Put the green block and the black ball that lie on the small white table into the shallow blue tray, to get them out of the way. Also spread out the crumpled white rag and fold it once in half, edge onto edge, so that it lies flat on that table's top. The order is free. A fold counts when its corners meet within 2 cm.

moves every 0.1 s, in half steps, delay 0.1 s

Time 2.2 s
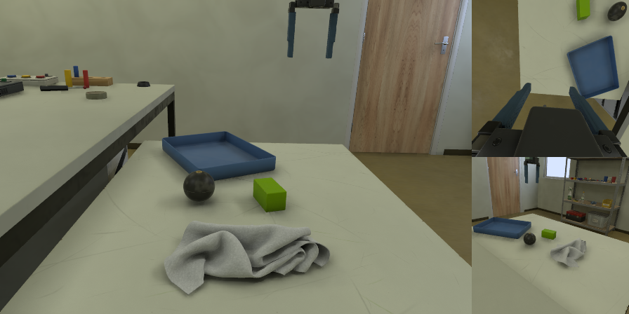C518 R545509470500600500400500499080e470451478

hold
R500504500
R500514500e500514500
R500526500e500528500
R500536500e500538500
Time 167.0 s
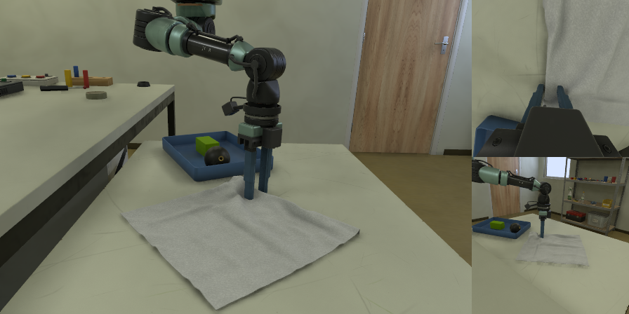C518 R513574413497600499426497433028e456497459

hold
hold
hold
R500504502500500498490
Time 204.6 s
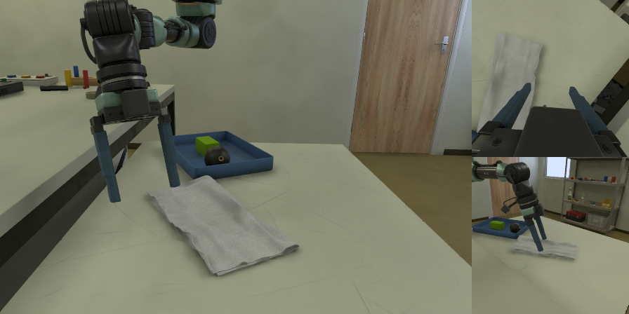C518 R469554375520595476419503442080e441496464

R464496593519498510500
R464496593519498510500
R463496591519500510500
R465496587519500508500
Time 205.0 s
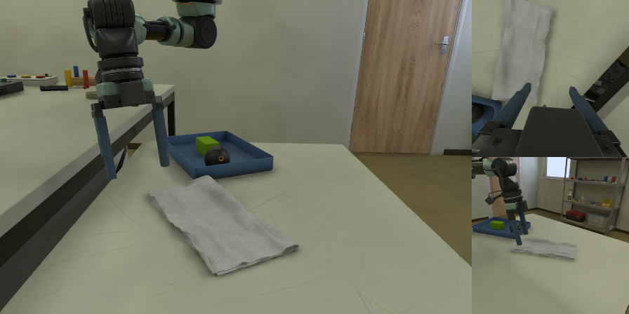C518 R461553395513599489419504442080e426495472

R473496570517500506500
R482496549513500504500e482458518
R493498525
hold
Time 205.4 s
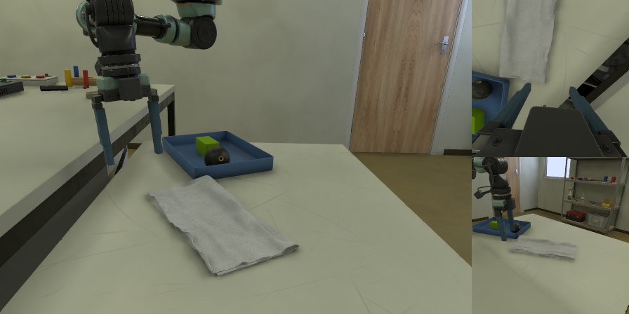C518 R456552406509600497418506443080e421490477

R500500500502500500500
hold
R500496500
R499480506500500502500
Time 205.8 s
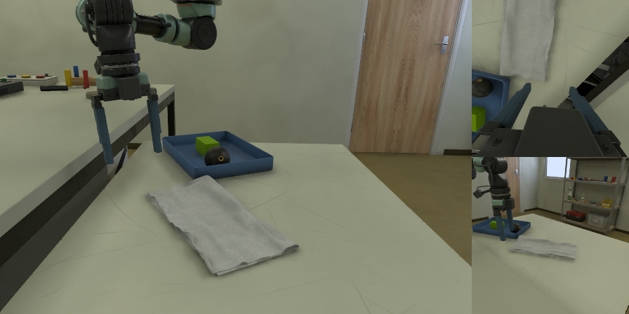C518 R456552406509600498418507443080e421490477

R498458514501502504500
R495434521503506506500
R493420525503506508500
R491416527503506508500e500446514
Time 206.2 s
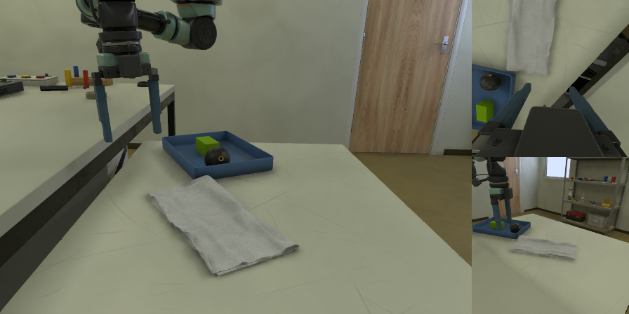C518 R455541410506600499417504445080e420485478

R493420527503506508500e502446516
R495436523503504506500
R496456515502502504500
R497478506500502502500
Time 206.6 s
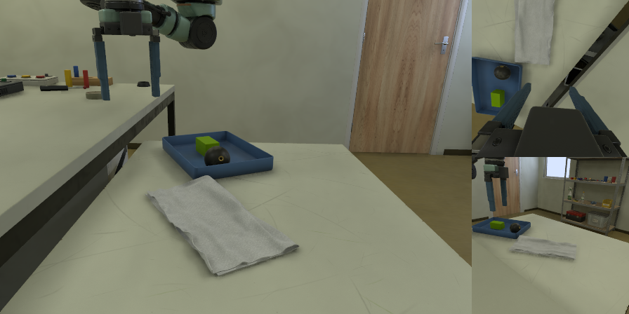C518 R454525415500600501414501448080e421474482

R500494502
hold
hold
hold
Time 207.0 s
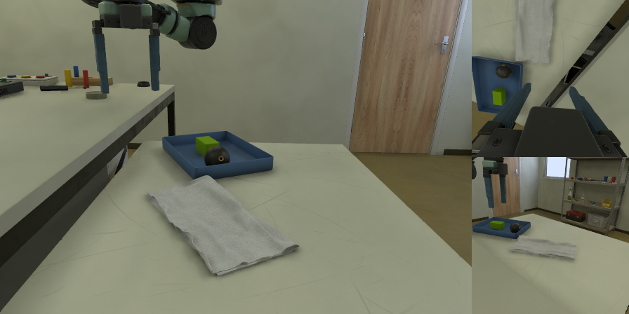C518 R454524416500600500414500449080e421473482

hold
hold
hold
hold
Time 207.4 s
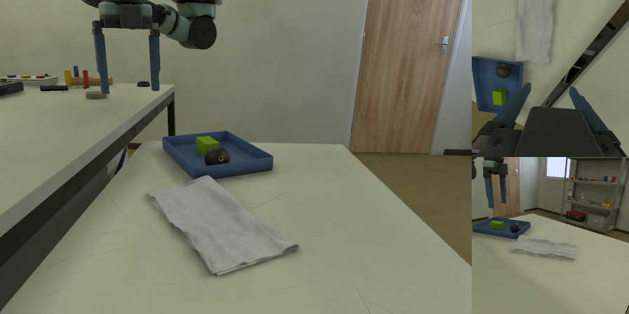C518 R454524416500600500414500449080e421473482

hold
hold
hold
hold
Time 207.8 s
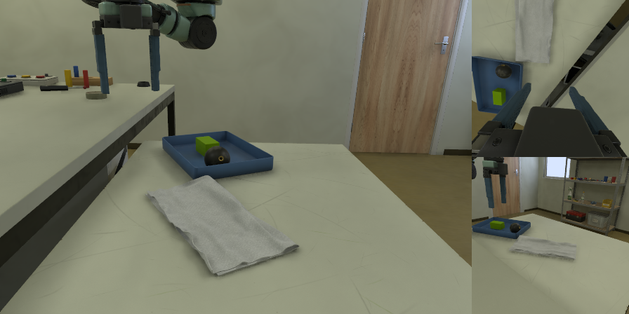C518 R454524416500600500414500449080e421473482

done
